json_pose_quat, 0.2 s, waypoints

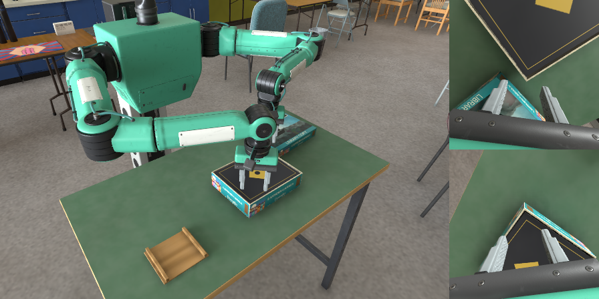R 656 -31 93, 0 0 -100, -72 -70 0, 55. L 503 166 92, 0 0 -100, -72 -69 0, 53. Base. Camera 1099 -500 681, -63 51 -59, 63 78 0
{"right": {"position": [0.656, -0.031, 0.093], "rotation": [0.001, 0.921, -0.388, -0.001], "gripper": 0.055}, "left": {"position": [0.503, 0.166, 0.092], "rotation": [0.001, -0.921, 0.391, 0.001], "gripper": 0.053}, "base": [0.000, 0.000, 0.000]}

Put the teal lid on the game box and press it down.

{"right": {"position": [0.632, 0.020, 0.097], "rotation": [0.001, 0.923, -0.384, -0.001], "gripper": 0.053}, "left": {"position": [0.477, 0.210, 0.099], "rotation": [-0.001, -0.922, 0.386, -0.001]}}
